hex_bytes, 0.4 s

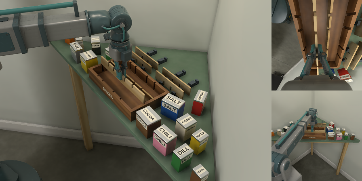R -53 625 795, -1 100 0, 81 0 59, 5. Camera 711, 0 66 75, 100 0 0

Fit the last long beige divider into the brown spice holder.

7F87FD8028038177FBFFF
